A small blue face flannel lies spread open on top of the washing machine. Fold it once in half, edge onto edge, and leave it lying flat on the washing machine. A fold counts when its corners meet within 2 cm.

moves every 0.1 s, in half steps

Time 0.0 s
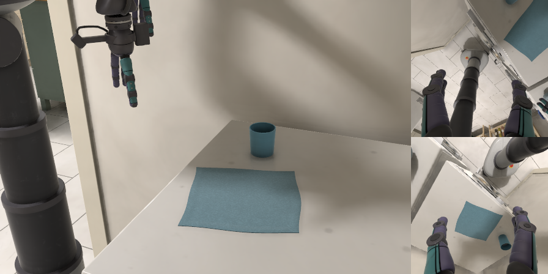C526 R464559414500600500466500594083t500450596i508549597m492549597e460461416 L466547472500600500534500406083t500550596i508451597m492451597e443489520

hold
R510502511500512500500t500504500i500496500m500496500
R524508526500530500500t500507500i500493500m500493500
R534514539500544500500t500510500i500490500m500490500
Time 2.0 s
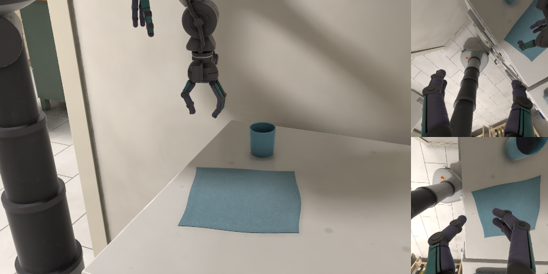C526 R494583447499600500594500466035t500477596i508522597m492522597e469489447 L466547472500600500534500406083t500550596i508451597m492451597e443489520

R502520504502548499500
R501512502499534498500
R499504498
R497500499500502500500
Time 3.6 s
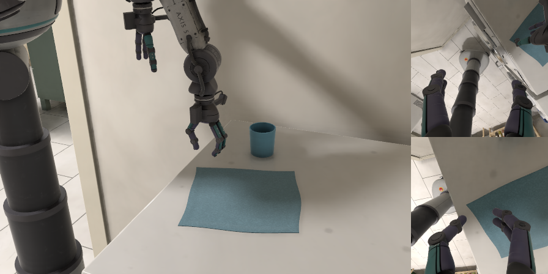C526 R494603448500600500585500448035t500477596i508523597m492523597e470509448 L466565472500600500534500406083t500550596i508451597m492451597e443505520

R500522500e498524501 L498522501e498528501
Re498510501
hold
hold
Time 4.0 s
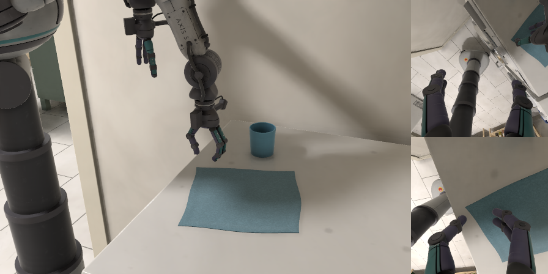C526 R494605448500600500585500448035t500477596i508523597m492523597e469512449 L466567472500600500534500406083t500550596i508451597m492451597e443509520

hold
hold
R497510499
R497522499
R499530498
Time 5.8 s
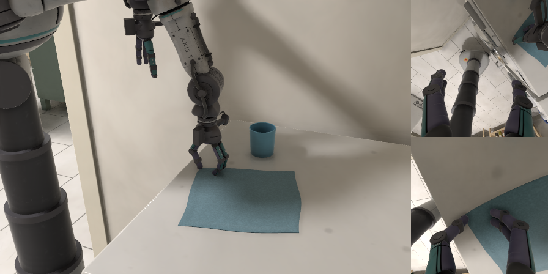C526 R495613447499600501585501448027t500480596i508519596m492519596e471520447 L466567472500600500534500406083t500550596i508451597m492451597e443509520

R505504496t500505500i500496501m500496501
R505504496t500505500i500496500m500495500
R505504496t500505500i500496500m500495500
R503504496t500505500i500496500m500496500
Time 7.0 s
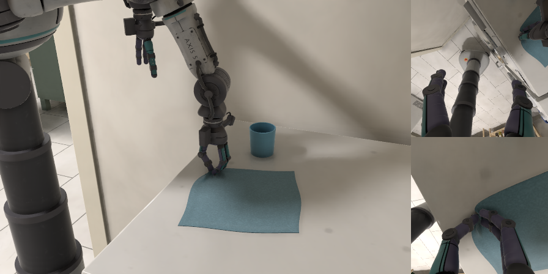C526 R497613445499600501585502448000t500494596i508505597m492505597e472521446 L466567472500600500534500406083t500550596i508451597m492451597e443509520

R499498498t500506500i500496500m500495500
R498492496499500498500t500501499i500495500m500494499
R498486496498502496500i500494500m500493499
R497480495500512496500t500505498i500498499m500495498
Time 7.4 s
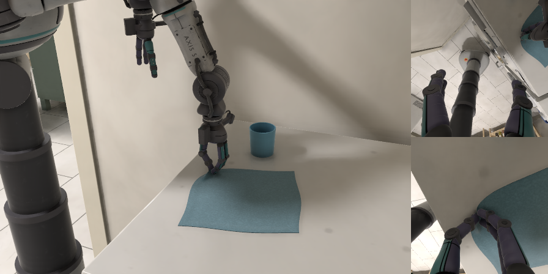C526 R497611445500600500585500447000t500494597i508502598m492503598e472519446 L466567472500600500534500406083t500550596i508451597m492451597e443509520

R498476490503524496500t500511496i500496497m500494497
R496472487505534496500t500513495i500495497m500493496
R494472483506544495500
R494474478506550495500
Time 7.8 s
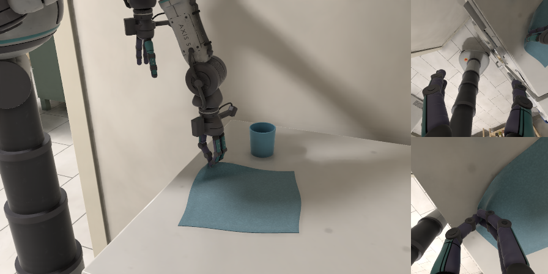C526 R497605442504600503570499428000t500496597i508502597m492504598e472512443 L466567472500600500534500406083t500550596i508451597m492451597e443509520

R492474475509550496500
R492476473511550495500
R492478469511550495500
R491482467511548495500i500495497
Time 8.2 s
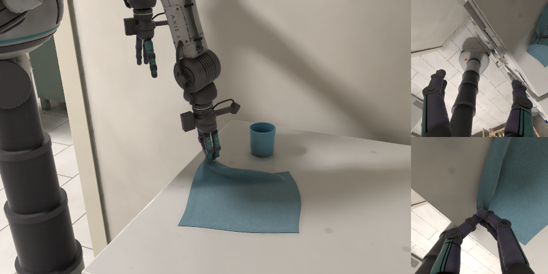C526 R495600436510599508538504407000t500496597i508502597m492504598e474505432 L466567472500600500534500406083t500550596i508451597m492451597e443509520

R492484469512548497500
R492488469512544497500
R493492470510538498500
R494494483505524497500
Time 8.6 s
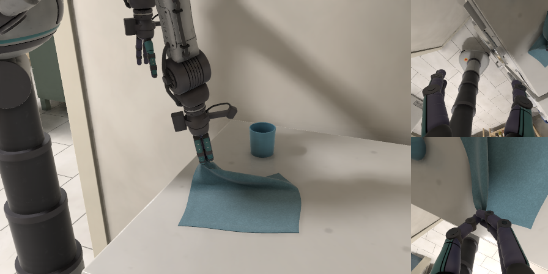C526 R494598429515598512506511401000t500497597i508501596m492504598e474502414 L466567472500600500534500406083t500550596i508451597m492451597e443509520

R497498495502508499500
hold
hold
hold
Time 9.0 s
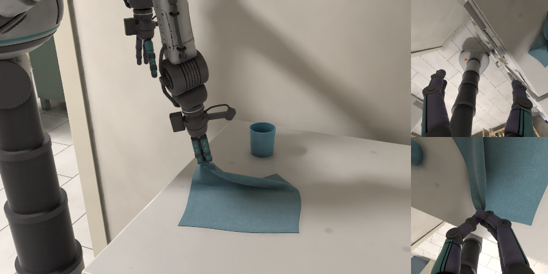C526 R493597429516598512502512401000t500497597i508501596m492504598e474502412 L466567472500600500534500406083t500550596i508451597m492451597e443509520

R497498493504510498500
R495498485506520499500
R494498478508528498500
R494498474510532498500
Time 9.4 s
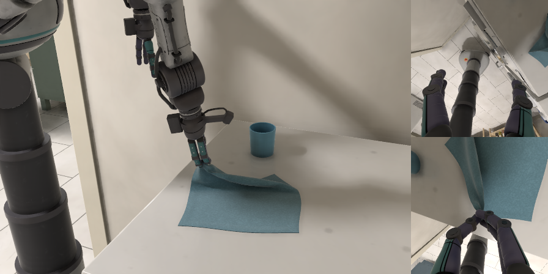C526 R493597426518597514492515401000t500497597i508500596m492504598e472504404 L466567472500600500534500406083t500550596i508451597m492451597e443509520

R493500472513534498500
R493504470515536499500
R490506469515540499500
R490508469515542499500
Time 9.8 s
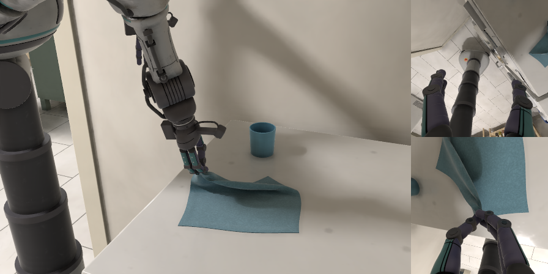C526 R491598419524595518463526411000t500497597i508500596m492504598e467509387 L466567472500600500534500406083t500550596i508451597m492451597e443509520

R492510469518542500500
R493514470519544502500
R492516473519544502500
R492518473519542502500
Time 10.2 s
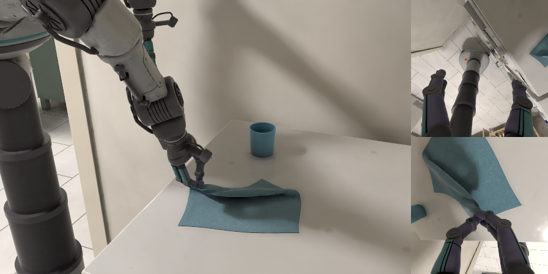C526 R490600414529593522439535429000t500497597i508500596m492504598e458517375 L466567472500600500534500406083t500550596i508451597m492451597e443509520

R493520477520542504500
R494522478520542504500
R496522482518538505500
R496520487518534505500
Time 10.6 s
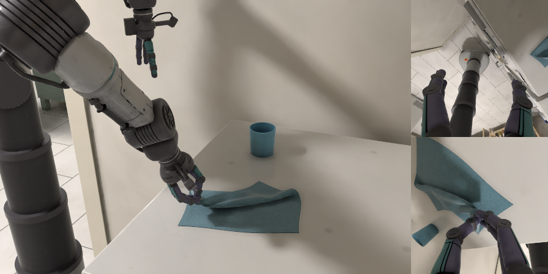C526 R489606408534590526418542461000t500497597i508500596m492504598e451524369 L466567472500600500534500406083t500550596i508451597m492451597e443509520

R498520490512526503500
R498520492510518502500
R497516495
R498512496502502499500
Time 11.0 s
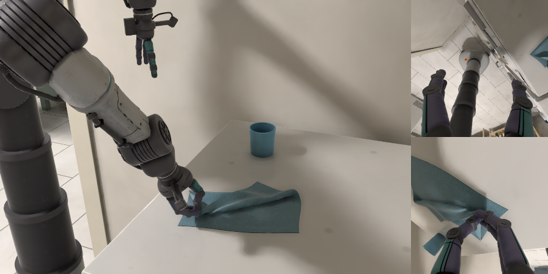C526 R488610406536589528413543476000t500497597i508500596m492504598e451527369 L466567472500600500534500406083t500550596i508451597m492451597e443509520

R499508498
hold
hold
hold
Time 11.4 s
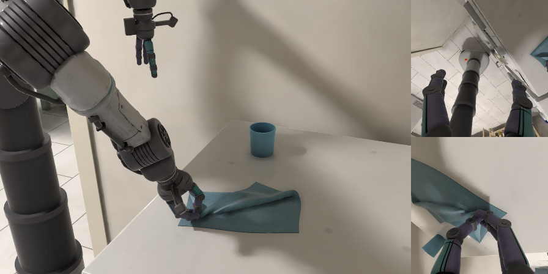C526 R488611406537589528413543476000t500497597i508500596m492504598e451528369 L466567472500600500534500406083t500550596i508451597m492451597e443509520

R498496501t500506496i500499499m500493496
R498492501t500496499i500508501m500503498
R500492500t500484500i500518502m500514499
R500492500t500480500i500521501m500517499
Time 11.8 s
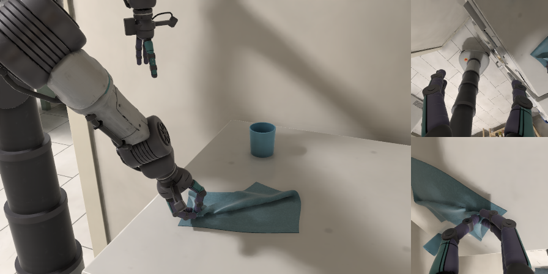C526 R488610406537589528413543476009t500490596i508509597m492510597e450527369 L466567472500600500534500406083t500550596i508451597m492451597e443509520

R498492501t500483500m500516500
R498490501497500504500m500509499
R501484502489500514500t500497500m500504500
R503480501482500526500m500501500
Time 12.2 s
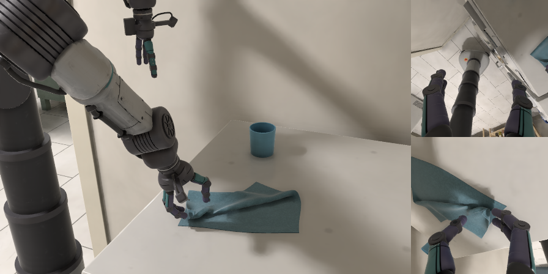C526 R488607406530593523410536474033t500477596i508522597m492522597e451525369 L466567472500600500534500406083t500550596i508451597m492451597e443509520

R502480499476500534500
R501484497474500534500
R500490496473500533500
R500494496477500531500
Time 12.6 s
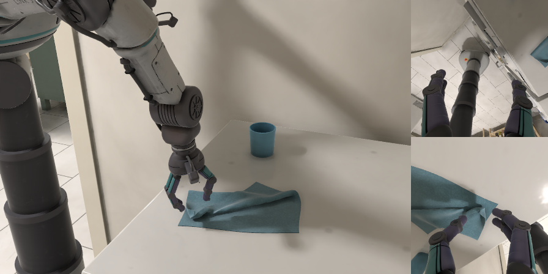C526 R488604405506600504405507470033t500478596i508522597m492522597e463515381 L466567472500600500534500406083t500550596i508451597m492451597e443509520

R499498498485502520500
R498502501
hold
R500502500
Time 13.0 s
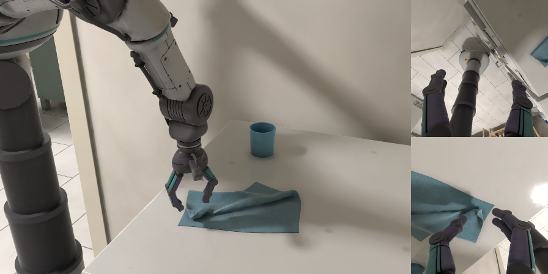C526 R488604405500600500405500470033t500478596i508522597m492522597e466514385 L466567472500600500534500406083t500550596i508451597m492451597e443509520

hold
hold
R507492506500480500500
R518486516500460500500
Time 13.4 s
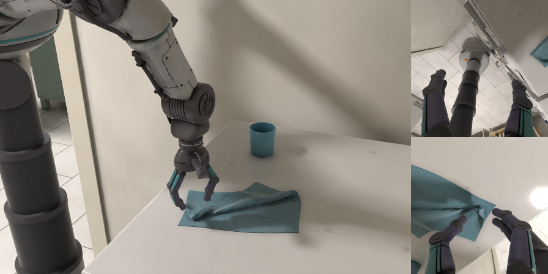C526 R489604406500600500408500461033t500478596i508522597m492522597e466514385 L466567472500600500534500406083t500550596i508451597m492451597e443509520

R538484533500452500500
R556488548500446500500
R573492560500442500500
R579498569500442500500
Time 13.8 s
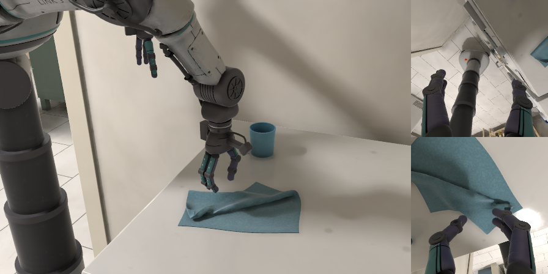C526 R502601417500600499431500427033t500478596i508522597m492522597e471517393 L466567472500600500534500406083t500550596i508451597m492451597e443509520

R576504566500442500500
R564508556500442500500
R543510539502448499500
R524508522502456499500
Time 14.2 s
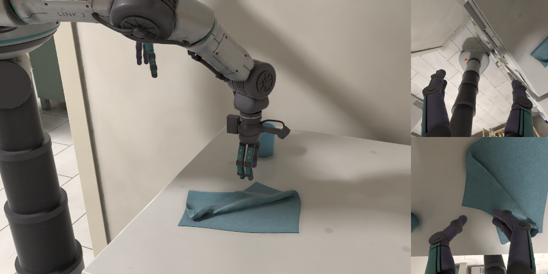C526 R514603428500600500465500406033t500478596i508522597m492522597e476525405 L466567472500600500534500406083t500550596i508451597m492451597e443509520

R511508510500474500500
R505506502
hold
hold
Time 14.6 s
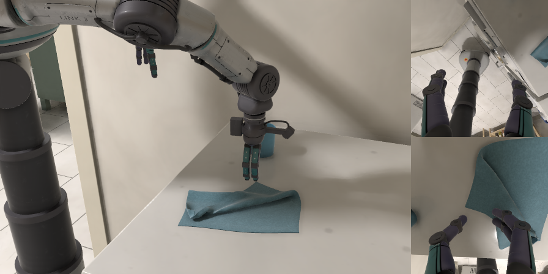C526 R515604429500600500473500404033t500478596i508522597m492522597e477528407 L466567472500600500534500406083t500550596i508451597m492451597e443509520

R504510498500498500500
R508522498
R506530499500498500500
R502532499499498498500
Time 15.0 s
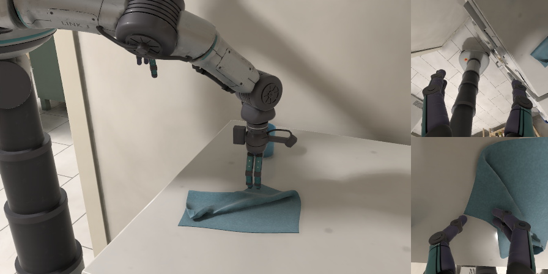C526 R517609428499600500474500403033t500478596i508522597m492522597e477532409 L466567472500600500534500406083t500550596i508451597m492451597e443509520

R500530500
R500522500
R500512500
hold
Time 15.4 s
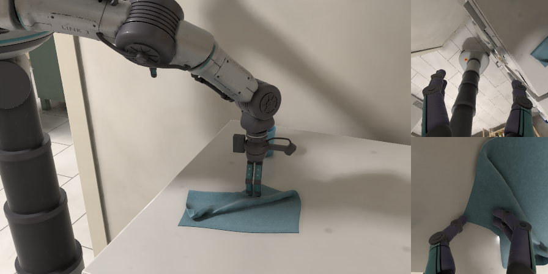C526 R517613428500600500474500403033t500478596i508522596m492522597e476536411 L465567472500600500534500406083t500550596i508451597m492451597e443509520

hold
R499506498503500501500t500502500i500499501m500498500
R498504496504500500500t500505500i500496501m500495500
R499504494
R498504492t500505500i500496501
